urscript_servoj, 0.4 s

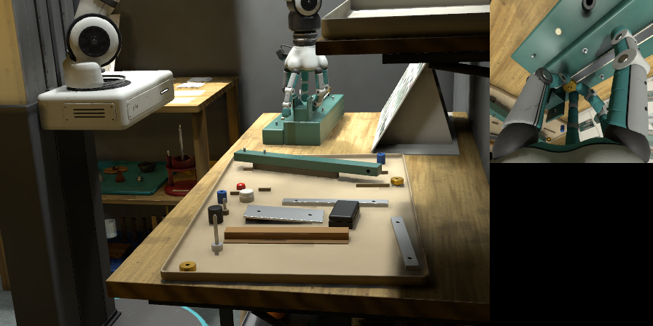R joints -27 24 110 0 45 33, 503 231 87, 0 0 -100, 100 -10 0, 17, tips 0 -17 145, 89 -29 145, 10 11 145, -6 16 146, -90 -29 145. Torso joints 574. Base. Camera 764 -1410 438, -24 93 -29, 97 24 -6
servoj([-0.4767, 0.4276, 1.9218, 0.0052, 0.7887, 0.5728])
rq_move(228)
set_thumb([0.000, -0.017, 0.145])
set_index([0.089, -0.029, 0.145])
set_middle([0.010, 0.011, 0.145])
set_ring([-0.006, 0.016, 0.146])
set_little([-0.090, -0.029, 0.145])
set_torso([0.574])
set_base([0.000, 0.000, 0.0000])

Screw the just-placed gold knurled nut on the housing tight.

servoj([-0.4748, 0.4242, 1.9249, 0.0034, 0.7911, 0.5754])
rq_move(253)
set_thumb([0.001, 0.003, 0.132])
set_middle([-0.004, 0.002, 0.136])
set_ring([-0.005, -0.011, 0.131])
set_little([-0.089, -0.029, 0.145])
set_base([0.000, 0.000, 0.0003])
